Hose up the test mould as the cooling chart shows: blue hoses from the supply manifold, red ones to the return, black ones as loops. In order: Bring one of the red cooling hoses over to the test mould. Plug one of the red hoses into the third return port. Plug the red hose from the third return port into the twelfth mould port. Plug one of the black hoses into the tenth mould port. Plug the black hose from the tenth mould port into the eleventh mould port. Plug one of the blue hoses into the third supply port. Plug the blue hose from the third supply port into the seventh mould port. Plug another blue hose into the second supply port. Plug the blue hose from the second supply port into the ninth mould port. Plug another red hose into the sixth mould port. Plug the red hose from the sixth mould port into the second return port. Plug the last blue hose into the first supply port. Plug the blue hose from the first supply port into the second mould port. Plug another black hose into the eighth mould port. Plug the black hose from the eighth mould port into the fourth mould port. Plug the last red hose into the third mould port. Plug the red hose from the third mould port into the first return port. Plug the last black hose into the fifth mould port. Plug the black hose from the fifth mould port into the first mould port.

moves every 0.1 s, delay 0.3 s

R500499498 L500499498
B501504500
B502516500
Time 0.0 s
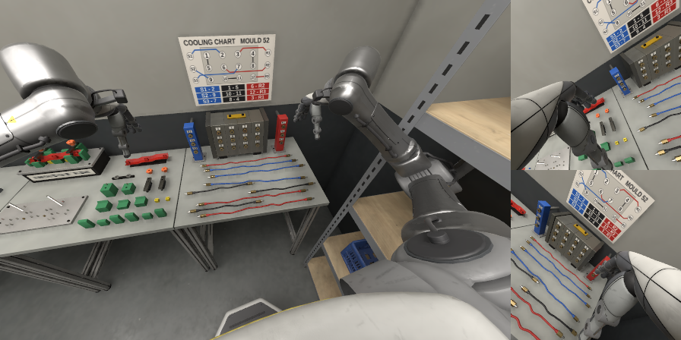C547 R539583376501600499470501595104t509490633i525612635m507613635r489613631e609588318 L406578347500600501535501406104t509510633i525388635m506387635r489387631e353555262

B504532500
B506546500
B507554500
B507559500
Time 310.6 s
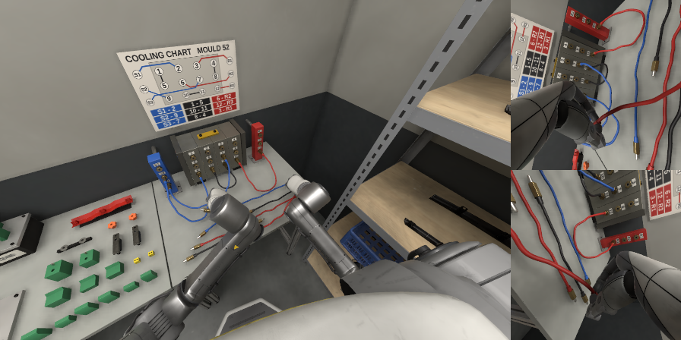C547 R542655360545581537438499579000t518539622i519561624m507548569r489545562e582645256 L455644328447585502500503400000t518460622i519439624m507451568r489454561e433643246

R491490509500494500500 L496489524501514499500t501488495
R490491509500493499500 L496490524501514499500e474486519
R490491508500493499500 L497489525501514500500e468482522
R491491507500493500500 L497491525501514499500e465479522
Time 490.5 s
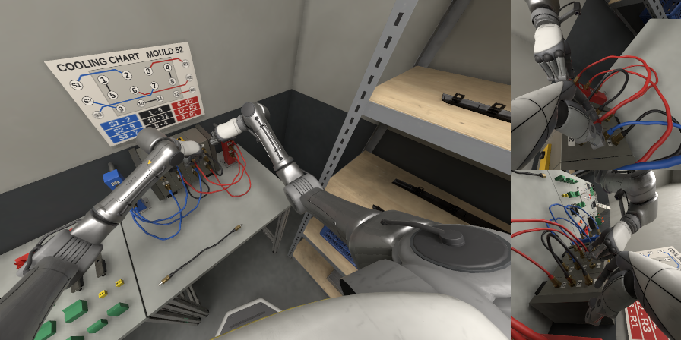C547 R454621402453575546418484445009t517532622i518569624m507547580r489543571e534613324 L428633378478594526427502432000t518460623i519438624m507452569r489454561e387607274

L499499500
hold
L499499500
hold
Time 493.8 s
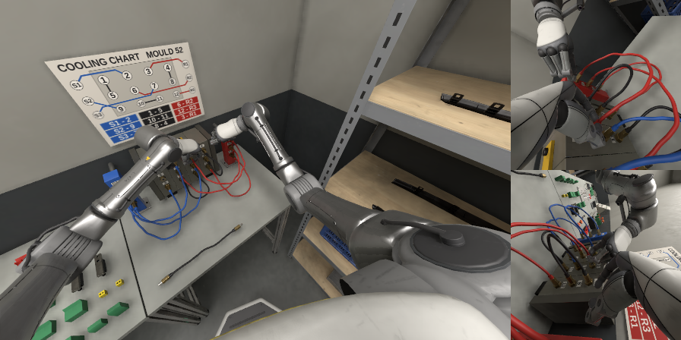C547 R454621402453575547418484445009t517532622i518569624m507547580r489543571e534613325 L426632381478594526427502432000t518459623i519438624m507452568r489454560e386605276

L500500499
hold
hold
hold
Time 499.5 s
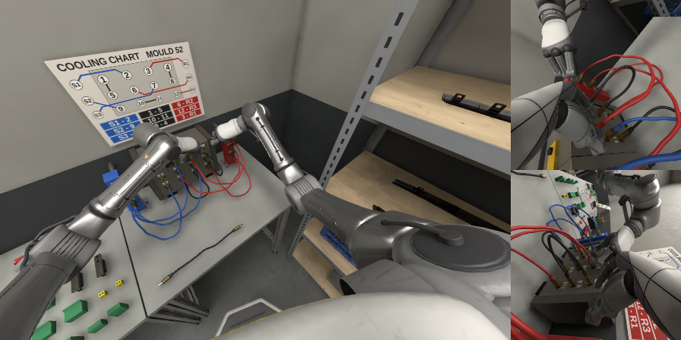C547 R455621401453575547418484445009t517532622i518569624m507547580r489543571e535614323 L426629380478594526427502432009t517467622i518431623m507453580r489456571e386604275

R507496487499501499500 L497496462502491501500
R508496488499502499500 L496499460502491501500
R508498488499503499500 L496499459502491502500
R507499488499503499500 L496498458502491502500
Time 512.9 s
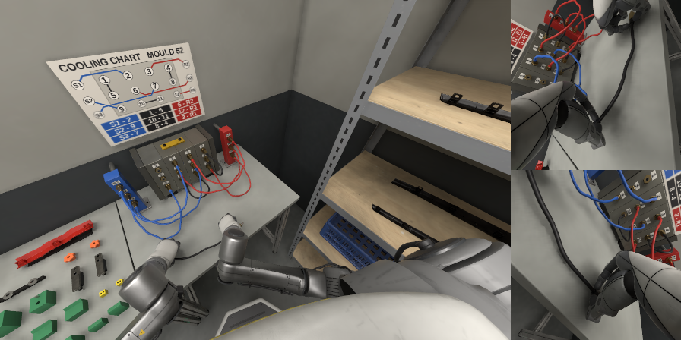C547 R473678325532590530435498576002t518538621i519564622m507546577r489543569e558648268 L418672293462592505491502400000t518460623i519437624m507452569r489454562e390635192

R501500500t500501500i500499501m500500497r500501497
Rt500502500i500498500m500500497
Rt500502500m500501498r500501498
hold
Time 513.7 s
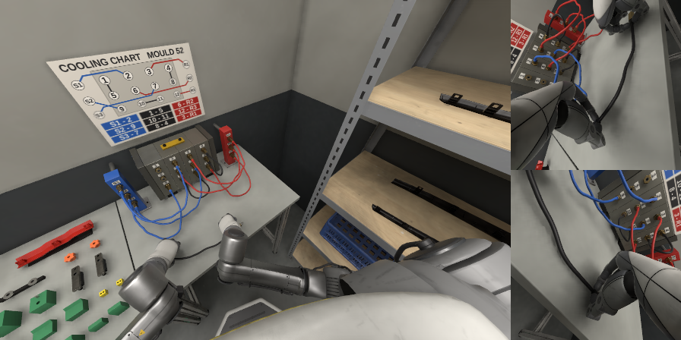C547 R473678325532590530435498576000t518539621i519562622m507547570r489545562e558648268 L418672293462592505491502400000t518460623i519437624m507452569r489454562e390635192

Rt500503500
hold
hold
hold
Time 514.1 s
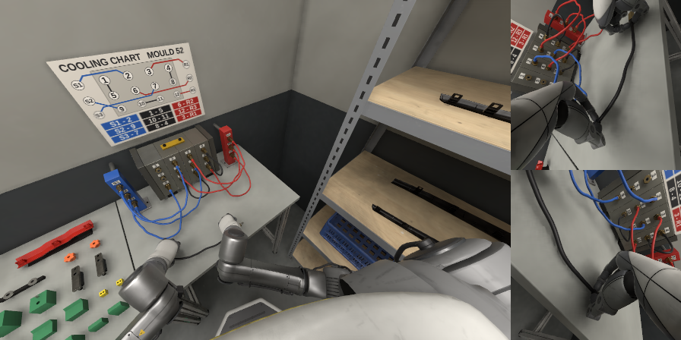C547 R473678325532590530435498576000t518539621i519562622m507548570r489546562e558648268 L418672293462592505491502400000t518460623i519437624m507452569r489454562e390635192

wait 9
R501495501500499501500 L501496502
R499488502500498501500 L502492505
R497480503500496500500 L503488508501501500500
R496475504500496500500t500504499i501496499 L504486509
R496473504500496500500t500503499 L503484509
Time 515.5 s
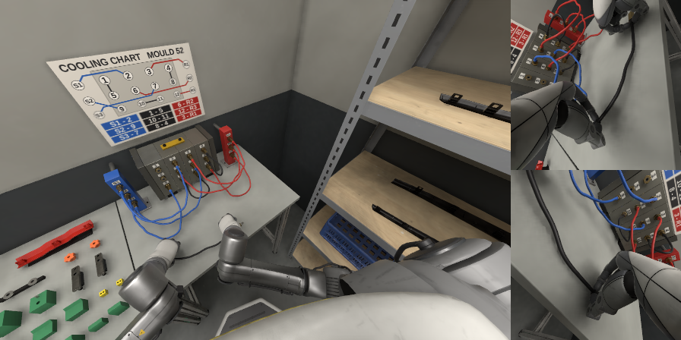C547 R473677325531590530434498575000t518539622i519562622m507548570r489546562e558648268 L418671293462592505491502400000t518460623i519437624m507452569r489454562e390635192

R495472504500495500500t500504499i500497500m500501499r500501499 L503483509500501501500
R503506498500501500500t500500501i499501502m500499511r500498510 L501503497500500500500
Rt500502501i500499502
Rt500502501i500498501r500498508
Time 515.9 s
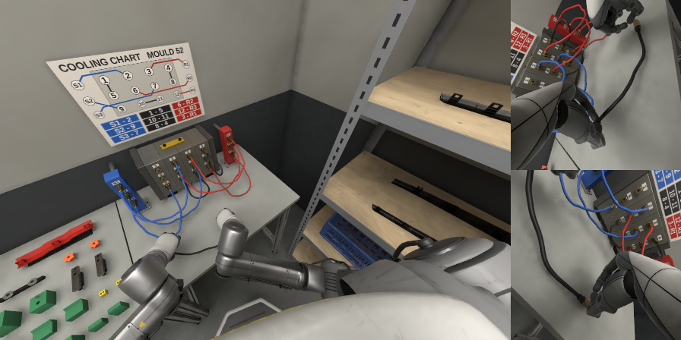C547 R471668327529590532430497572000t518543621i520559621m507548569r489546562e556647271 L418666297462592506490503401000t518460623i519438624m507452569r489454562e389636197

Rt500500501i500498500
Rt500503499i500497498m500501500r500500499
Ri500496498m500500499
R501501499500499500500t500499499i500501499
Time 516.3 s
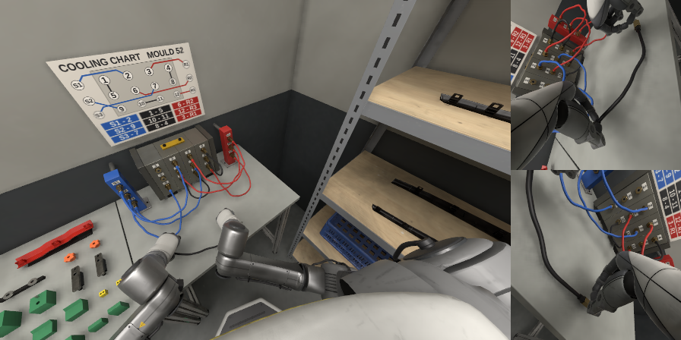C547 R471670327529590531431497572000t519544622i519558624m507546580r489543571e557648270 L418667296462592506490503401000t518460623i519438624m507452570r489454562e390636196

R502502497500498500500t499492500i499508500m499500500r500500501
R503505497500497500500t498488500i499511500m499500501
R503506497500497500500
R504506498500497500500
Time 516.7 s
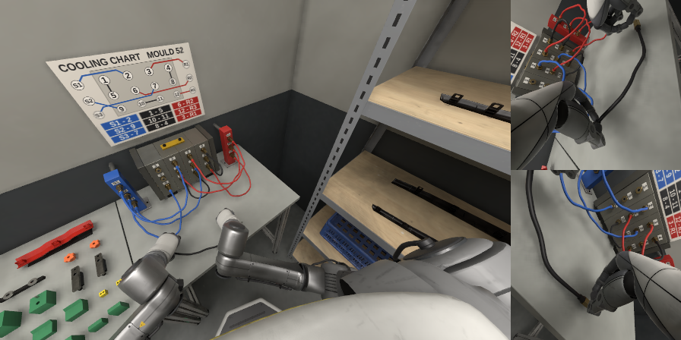C547 R471670326529590531431498572000t519544622i519558623m507547579r489543570e557648270 L418667296462592506490503401000t518460623i519438624m507452570r489454562e390636196

R503506498500497501500
R503506498500497501500
R503505497500497500500
R502503498
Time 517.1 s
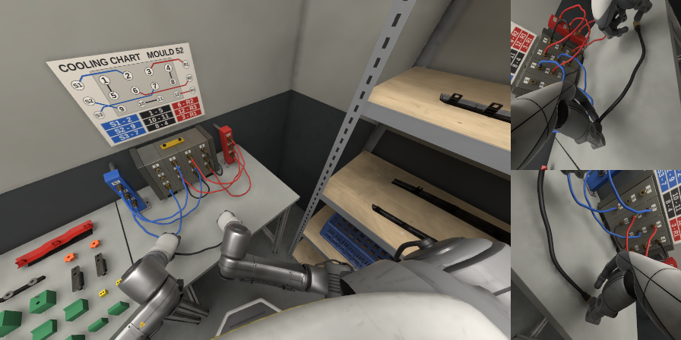C547 R472672326528590533428498569009t517533622i519568623m506547580r489543571e560648270 L418667296462592506490503401000t518460623i519438624m507452570r489454562e390636196

R501501499500499500500
hold
hold
hold
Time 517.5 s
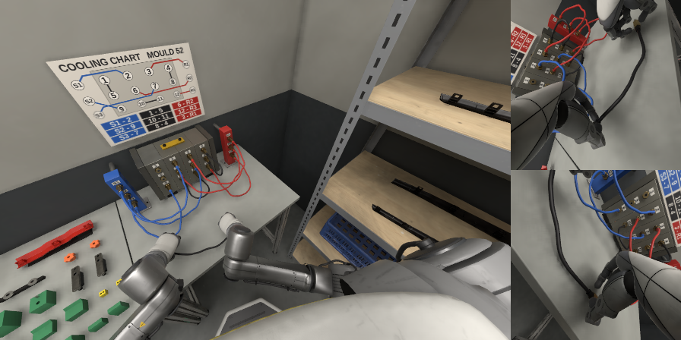C547 R473675325527590534425498566009t517532622i519569623m506547580r489543571e562647270 L418667296462592506490503401000t518460623i519438624m507452570r489454562e390636196

R501500499
R501502499
R501504498e502499503
R501505498
R501505498
R501504499
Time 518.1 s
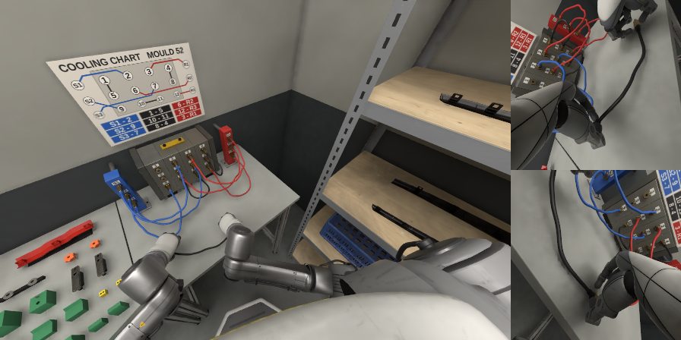C547 R473675325527590534425498566009t517532622i519569623m506547580r489543571e562647270 L418667296462592506490503401000t518460623i519438624m507452570r489454562e390636196

R500503499
R500502499
R501499499
Ri499501501
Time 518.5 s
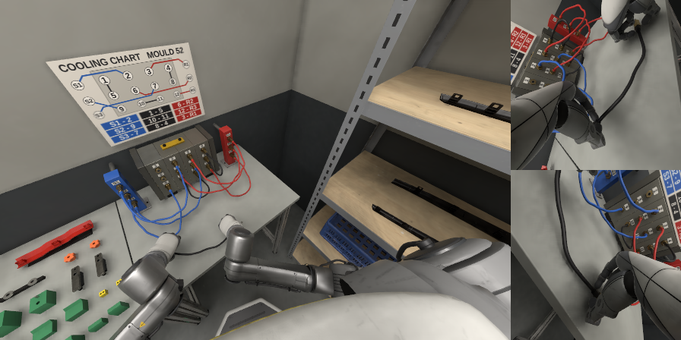C547 R473677324527590534425498566009t517532622i519569623m506547580r489543571e563647270 L418667296462592506490503401000t518460623i519438624m507452570r489454562e390636196

hold
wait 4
R500500501t500503500i500496500
Rt501504500i501495500
R500500501t501504500i501495500
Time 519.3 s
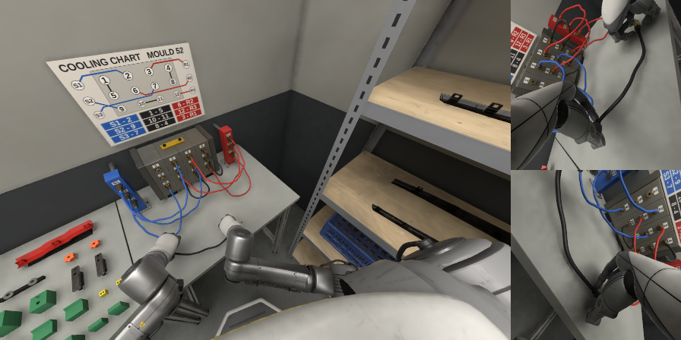C547 R473677324527590534425498566010t517532622i518569624m506547580r489543571e563647270 L418667296462592506490503401000t518460623i519438624m507452570r489454562e390636196

Rt501504500i501495500
Rt500504500i500495500
Rt501504500i500495500
Rt500504500i500495500
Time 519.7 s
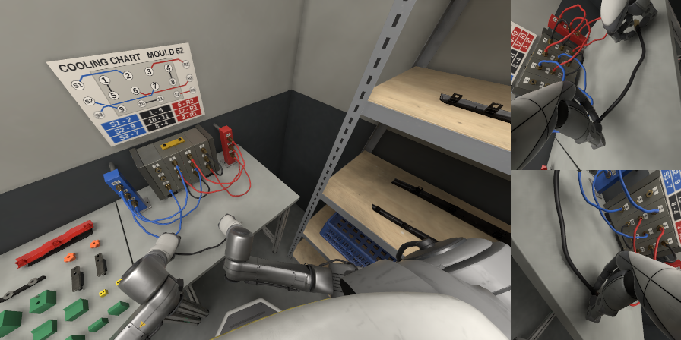C547 R472677325527590534425497566004t517536622i519565624m506546580r489543571e563647270 L418667296462592506490503401000t518460623i519438624m507452570r489454562e390636196

Rt500502499i500497498
Rt500505498i501494497m500501498r500500498
Rt501509496i502490494m501500496r500500497
Rt501508497i502492496r500500497
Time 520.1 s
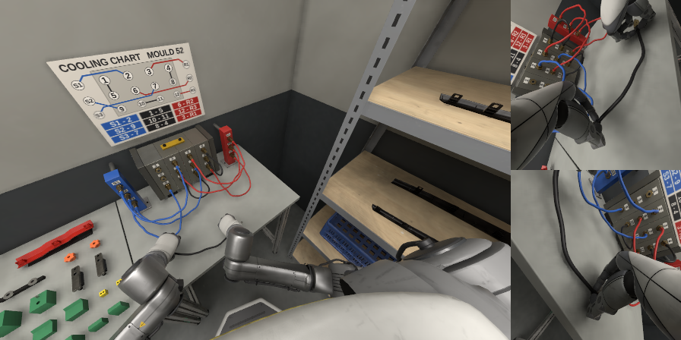C547 R472677325527590534425497566000t518539623i519562624m506546580r489543571e563647270 L418667296462592506490503401000t518460623i519438624m507452570r489454562e390636196

Rt501510497i502491496m500500497r500500497
Rt500505499i500495499m500500497r500500497
Rt500506498i500494498m500500497r500500497
Rt501507498i501493497m500500497r500501497
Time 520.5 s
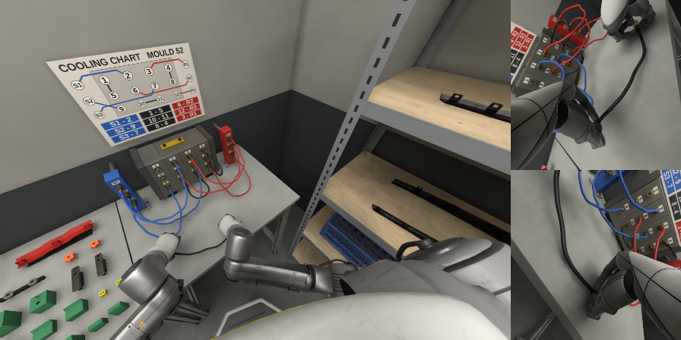C547 R472678325527590534425498566000t518539622i519561623m507546576r489543568e563647270 L418667296462592506490503401000t518460623i519438624m507452570r489454562e390636196

Rt501509497i502492496m500500497r500501497
Rt501510497i502491496m500500497r500501497
R501495499500499500500t501511496i502490495m500500497r500501497 L501496501
R500489499t501510496m500501498 L502492504
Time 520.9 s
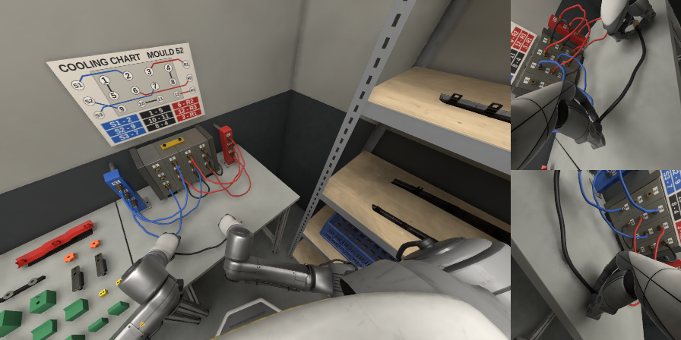C547 R472677325527590534425498566000t518539622i519561623m507547572r489544564e563647270 L418667296462592506490503401000t518460623i519438624m507452570r489454562e390636196

R498481501500498500500t501509497i501491496m500501498r500501498 L502488507
R498477502500498500500t500506498i500494498m500501499r500501499 L502486508500501500500
R497474502500498500500t500505498i500495498 L503485509
R497474502500497500500r500500501 L503485509501501501500
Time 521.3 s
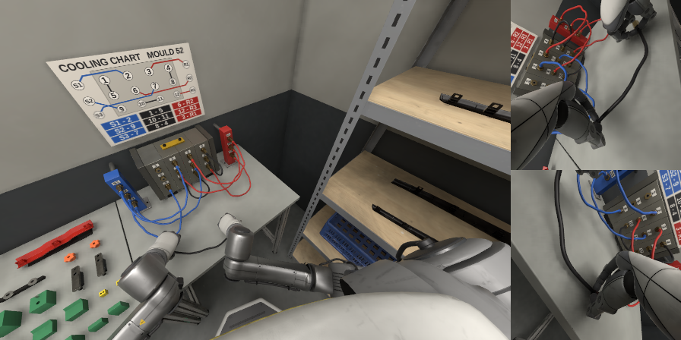C547 R472675325526590534424498565000t518540622i520561623m507547569r489545561e563647271 L419665298462592506490503401000t518460623i519438624m507452570r489454562e390636198

R497474502500497500500m500500501 L502485509501501501500
R496474503500497500500 L502486509
R493475504501497500500e490496517 L502486509500501500500
R492477505501496500500 L502485509501502500500
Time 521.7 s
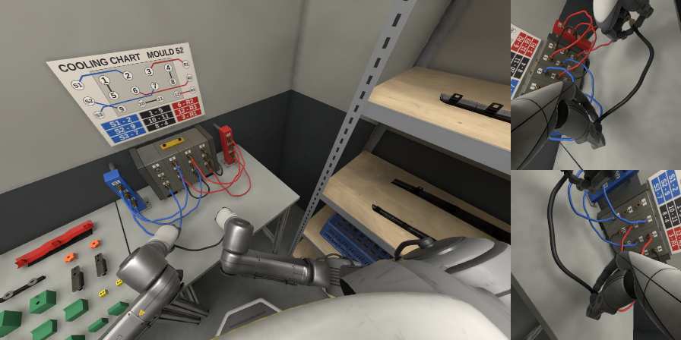C547 R471665326525590535422498562000t518539622i519561624m507548568r489546561e560647274 L419660301462592508488503401000t518460623i519438624m507452570r489454562e389637203

R492478506501496499500 L501485509501502500500
R492478506501496500500 L500485508500502500500
R491478506501496500500 L499485508500503500500
R491478507501495500500 L500485509501504500500
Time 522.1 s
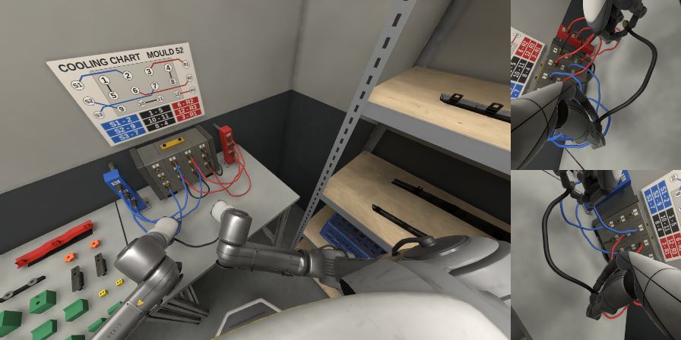C547 R468655328523590537419497558000t518539622i519561624m507548569r489546561e557645280 L420654305462592509486504401000t518460623i519438624m507452570r489454562e389637209

R491478507500495499500 L499486510501505500500
R491477507501496500500 L498486511500505500500
R490477506501496500500 L498486510500505500500
R491478506501495500500e492487526 L499486509501504500500
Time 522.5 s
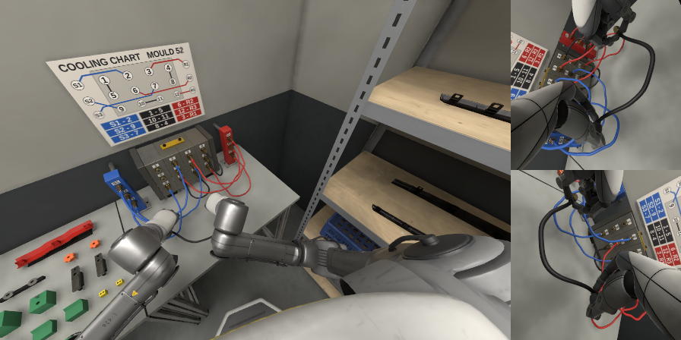C547 R464646331521589540415497553000t518539622i519561624m507548569r489546561e552643286 L419649309462592511482504402000t518460623i519438624m507452570r489454562e386635214

R491477506501495500500e496482534 L500485508501504500500
R491477507501496500500i501494497 L500484509500505500500
R490478507501496500500i501495498 L500485510500505500500
R490479507501495500500 L499486510501505500500
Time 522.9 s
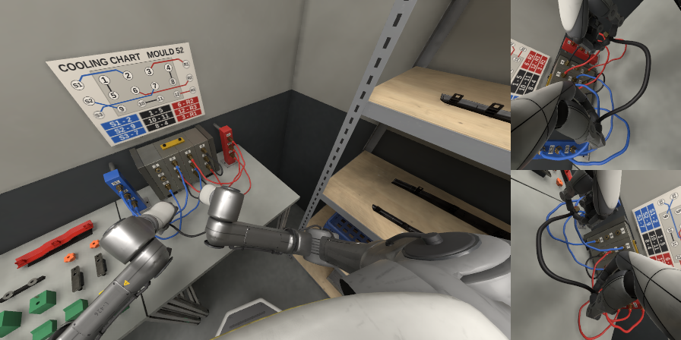C547 R460637334519589542412497547000t518539622i519561624m507548569r489546561e547640294 L418643314463592514475505403000t518460623i519438624m507452570r489454562e383633220

R490478507501495501500 L499486509501505500500
R490479507500494501500i501494497 L499486510501505499500
R490482508501492501500t501507498i501493497 L498487510500505499500
R490484510501491501500t501506498i501494497 L497489511500506500500
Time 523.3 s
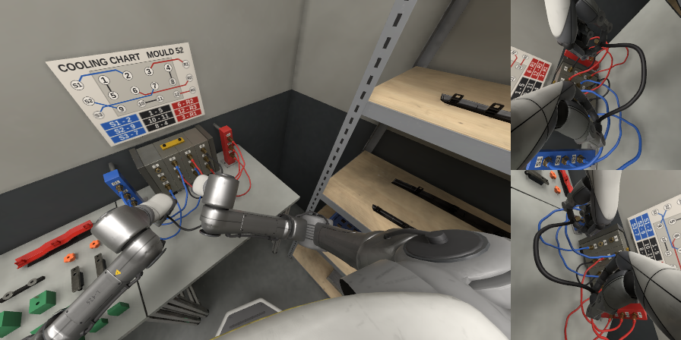C547 R455629337517588544409496541000t518539622i519561624m507548569r489546561e543634303 L417638318464592517468505405000t518460623i519438624m507452570r489454562e380630225

R489488512501489501500t500507498i501493497m500501499r500501499 L496491512501506500500t501494498
R488490514501487502500t501508497i502492496 L496492513501506499500t501493497i501506497
R488491515501486502500t501509497i502491496 L495493513501507499500t501492497i501507497m500499499r500500499
R489492515501487502500t501510496i502490495 L494494513501507500500t501491497i501508496
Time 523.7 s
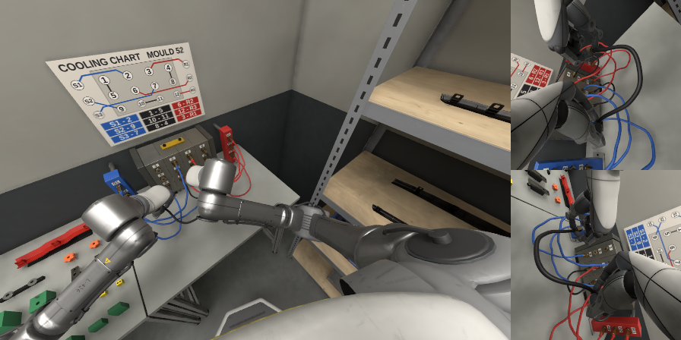C547 R450622341511588547405495531000t518539622i519561624m507548569r489546561e540629309 L416633322466592520461505408000t518460623i519438624m507452570r489454562e376626229

R489492514501487502500t501511496i501489495 L494494513502507500500t501490497i502509496r500499499
R489493515501486502500t501511496 L494493513501507499500t501489496i502510495m500500499
R488493515501486502500t501511496 L493494513501507499500t501489495i502511495
R488493516501486502500t501512496 L493495514501507499500t501489496
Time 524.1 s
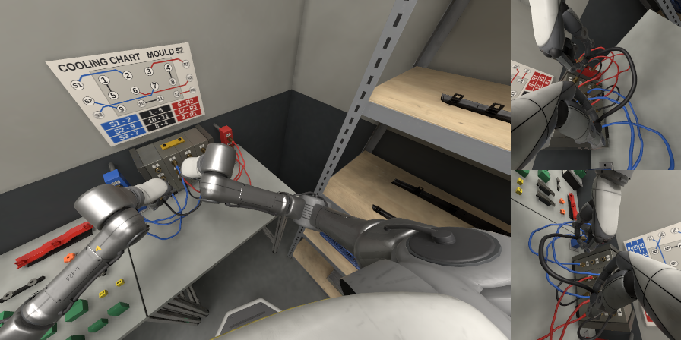C547 R444619347500587549401493512000t518539622i520561624m507549568r489547560e541624315 L413631328469592524453507412000t518459623i519438624m507451569r489454561e372621231

R488493515501486503500 L494497514501507499500t501489496
R487493515501486503500 L494498514501507500500t501489496
R487493515501486502500 L495500514501507500500t501488495
R488493515501487502500t501512495 L495502513501506499500
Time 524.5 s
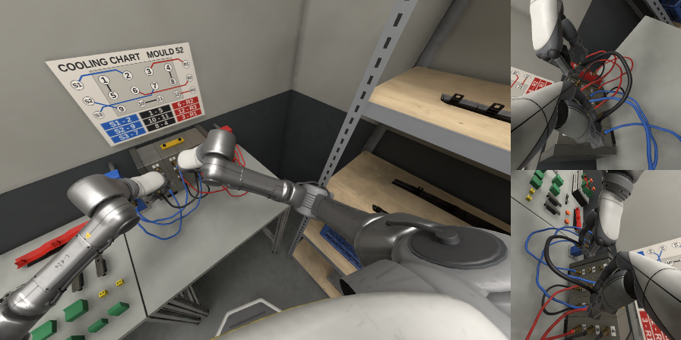C547 R438616353489586549401492492000t518539623i519560624m507549568r489547560e543619321 L410629334473592528444508418000t518459623i519438624m507451568r489453560e368617233

R488494513501487504500 L496504513501506499500
R489496512501488505500 L497505512501505500500
R491499511501489507500 L497506512501505500500
R492501509500490509500 L497507512501505499500t501490496i501510496
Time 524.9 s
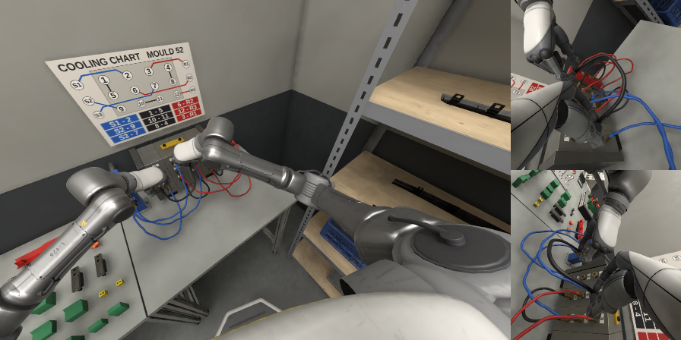C547 R432614359477585547404489473000t518540623i519561624m507549568r489547560e543612327 L408630340476592531437509423000t518459623i519438624m507451568r489453560e366613235

R493503507500490510500 L496508513501505499500t501491496i501509496
R493503506500490511500 L496508513501505500500t501490496i502510495
R494503507500491511500 L497509511501505500500t501489496i502511495
R494503507500491511500e497504497 L498511509500504500500t501488495
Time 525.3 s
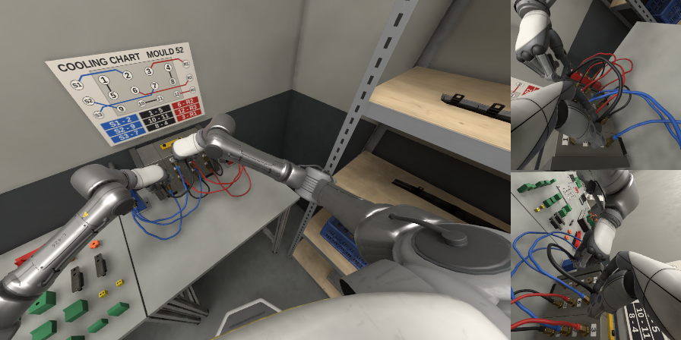C547 R427614364462582543411480459000t518540623i519561624m507549568r489547560e544609329 L406633346479592534431511428000t518459623i519438624m507451568r489453560e365611237

R494503506500491511500 L499512507500503500500t501488495
R493503505500491511500 L500512506t501491496i502508496
R493503507500491510500 L499513505501502500500t501494498i501506498
R493503507500491510500t501511496 L499514504m500500501
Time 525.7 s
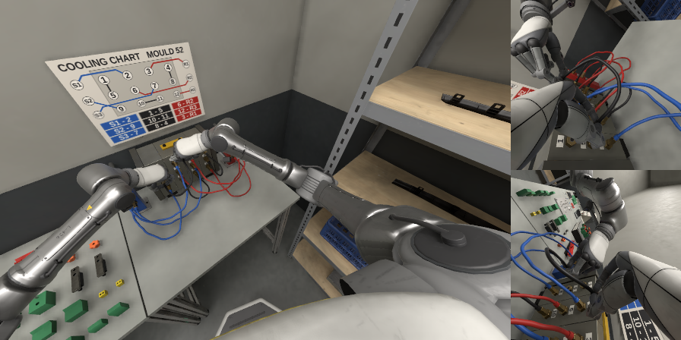C547 R424615366445575536422468447000t518540623i519561624m507549568r489547560e545609329 L404638351481592535427511433000t518459623i519438624m507451568r489453560e365610239

R493503506500492509500t501510496i502491495 L500513503500501500500r500501501
R494503504500493508500t501507498i501494497 L501511502500501500500
R496501503500495506500t501506498 L501507502
R498500502500496504500m500500501r500499501 L501505501
